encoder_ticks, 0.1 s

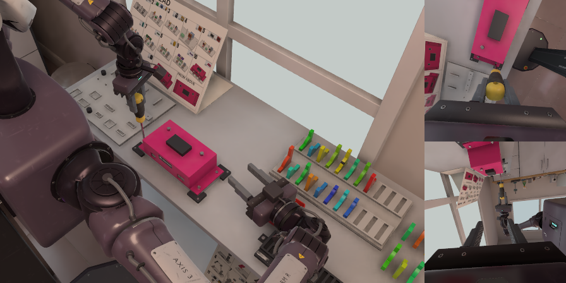R joints 86 100 -116 110 -9 70 54, 374 -269 237, 14 99 -6, -99 14 4, 50. L joints 129 32 -124 126 -62 20 -76, 378 121 198, -1 0 -100, -96 -27 0, 31. Torso joints 819. Base. Camera -76 -599 1038, 46 44 -77, 69 -73 0
3025,3183,732,3299,1942,2846,2660,50,3521,2414,632,3484,1343,2276,1186,31,819,0,0,2048

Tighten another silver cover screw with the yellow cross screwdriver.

3025,3184,733,3300,1941,2846,2660,50,3494,2430,664,3485,1311,2264,1500,0,819,0,0,2048
